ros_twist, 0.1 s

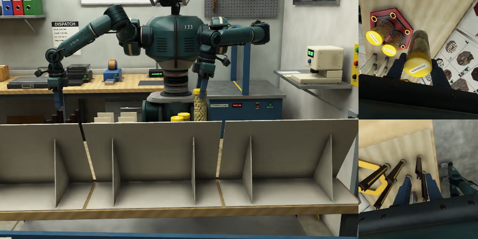R 357 -503 200, 1 0 -100, -100 1 -1, 32. L 549 87 279, 4 -19 -98, 99 16 1, 50. Base. Camera 2002 -12 597, -96 1 -28, 2 100 -1

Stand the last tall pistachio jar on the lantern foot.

right_twist: {linear: {x: 0.000, y: 0.000, z: 0.000}, angular: {x: 0.00, y: 0.00, z: 0.00}}
right_gripper: {position: 0.032}
left_twist: {linear: {x: -0.187, y: -0.159, z: 0.088}, angular: {x: -0.03, y: 0.00, z: -0.56}}
left_gripper: {position: 0.041}
cmd_vel: {linear: {x: 0.000, y: 0.000}, angular: {z: 0.00}}
